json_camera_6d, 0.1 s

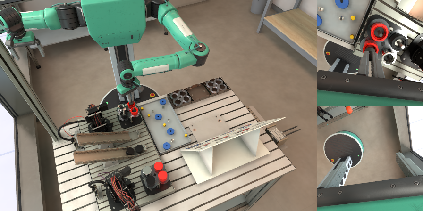R -633 -246 1173, 1 61 79, -98 17 -13, 110. L -149 -35 1263, 1 62 78, -79 49 -38, 7. Base. Camera 1926, -1 -62 -78
{"right": {"position": [-0.633, -0.246, 1.173], "rotation": [0.212, 0.771, -0.601, -0.977, 0.170, -0.126], "gripper": 0.110}, "left": {"position": [-0.149, -0.035, 1.263], "rotation": [0.618, 0.610, -0.495, -0.786, 0.492, -0.375], "gripper": 0.007}, "base": [0.000, 0.000, 0.000]}

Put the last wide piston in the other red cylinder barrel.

{"right": {"position": [-0.633, -0.246, 1.173], "rotation": [0.211, 0.771, -0.600, -0.977, 0.170, -0.126], "gripper": 0.110}, "left": {"position": [-0.148, -0.032, 1.265], "rotation": [0.619, 0.610, -0.495, -0.786, 0.492, -0.375], "gripper": 0.000}, "base": [0.000, 0.000, 0.000]}
